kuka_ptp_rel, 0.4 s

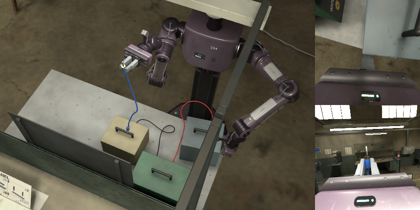R joints 73 -5 -10 101 54 -63 -46, 623 -231 859, 95 -21 21, -21 -98 0, 17. L joints 100 51 -121 95 -57 11 53, 502 252 183, 3 -21 -98, -99 -15 0, 0. Torso joints 874. Base. Camera 1442 215 2046, -50 -19 -85, -35 93 0

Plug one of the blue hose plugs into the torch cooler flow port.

R: PTP_REL {A1 -0.18, A2 0.00, A3 0.69, A4 0.26, A5 -0.62, A6 -0.12, A7 0.06}
R: GRIP(0.2)
L: PTP_REL {A1 -0.75, A2 -5.10, A3 0.34, A4 -5.07, A5 -0.27, A6 2.87, A7 -3.29}
L: GRIP(0.1)
SET_base({forward 0.0, left 0.1, turn_left -0.05})
